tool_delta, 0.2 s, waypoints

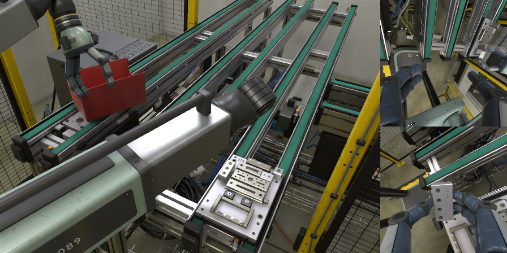R 20 509 525, -44 87 22, 75 22 63, 28, tips 0 -23 145, 12 21 146, -12 22 146. L -234 408 683, 36 85 -39, 83 -48 -28, 86, tips 0 55 147, 12 -49 147, -12 -49 147. Camera 1557, 2 62 79, 100 -3 0

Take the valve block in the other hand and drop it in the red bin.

R565484504514532507485t500526489i500480493m500479492 L505529521468488492502t500501499i500495499m500495499
